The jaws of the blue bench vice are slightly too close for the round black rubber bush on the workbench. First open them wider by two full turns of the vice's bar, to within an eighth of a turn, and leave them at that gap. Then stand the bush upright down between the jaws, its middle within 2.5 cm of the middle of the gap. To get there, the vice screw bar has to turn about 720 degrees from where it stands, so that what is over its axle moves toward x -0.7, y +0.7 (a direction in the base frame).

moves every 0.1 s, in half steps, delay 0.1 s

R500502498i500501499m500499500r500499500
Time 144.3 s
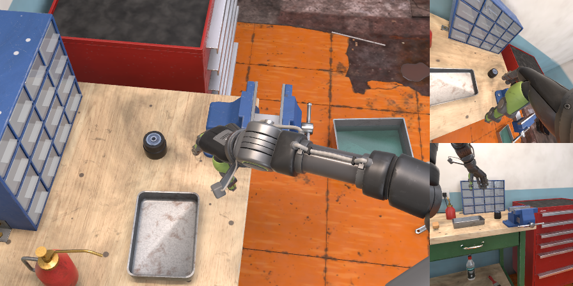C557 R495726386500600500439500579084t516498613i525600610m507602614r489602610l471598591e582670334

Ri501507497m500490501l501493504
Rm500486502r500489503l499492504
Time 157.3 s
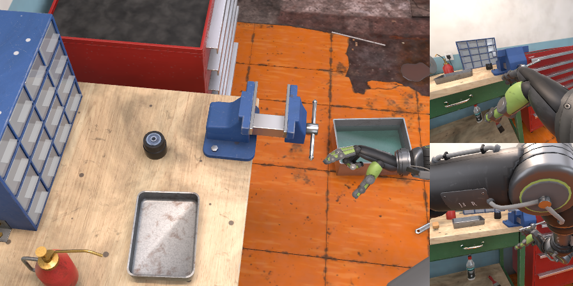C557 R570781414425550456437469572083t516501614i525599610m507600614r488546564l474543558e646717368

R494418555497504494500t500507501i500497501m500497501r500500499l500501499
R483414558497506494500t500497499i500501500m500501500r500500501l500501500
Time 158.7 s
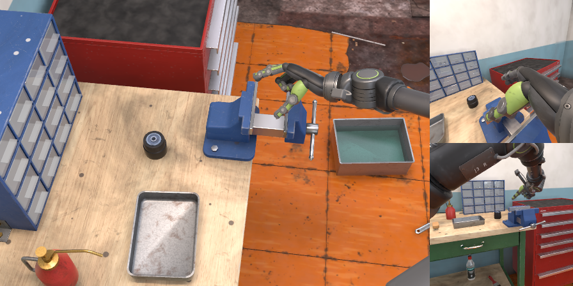C557 R518737438421557479460477589084t516500613i525599610m507600614r488546564l474544558e615694373

R390494489504526498500
R391502485504526498500
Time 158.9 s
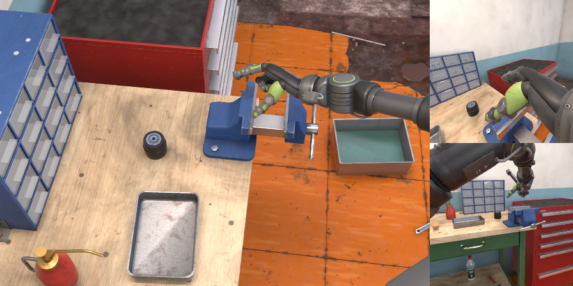C557 R507736438420558486467476592084t516500613i525599610m507600614r488546564l474544558e611696375

R396502486504526498500
R402502489506528497500
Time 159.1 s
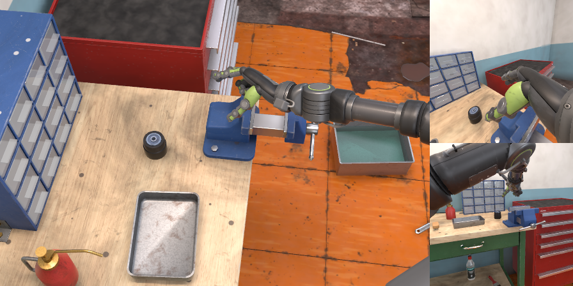C557 R495736436420559493475476594084t516500613i525599610m507600614r488546564l474544558e606703379

R397504484506532499500
R393508478506532499500
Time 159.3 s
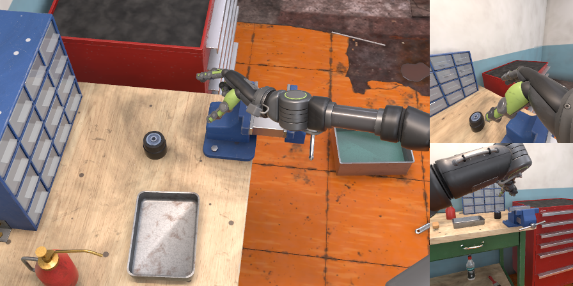C557 R485737435420560503485475596084t516500613i525599610m507600614r488546564l474544558e597708380

R399510480504530500500
R419510481504526502500
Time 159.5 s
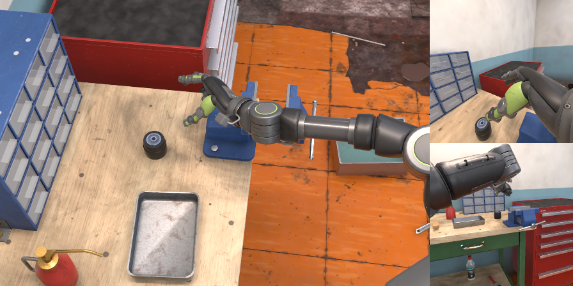C557 R474738434421560512495474596084t516500613i525599610m507600614r488546564l474544558e585709378

R458506487
R489502495
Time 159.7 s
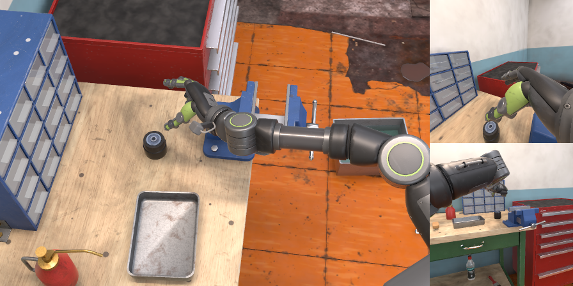C557 R468738432421559517501473596084t516500613i525599610m507600614r488546564l474544558e578711376

R504500502502502500500
hold
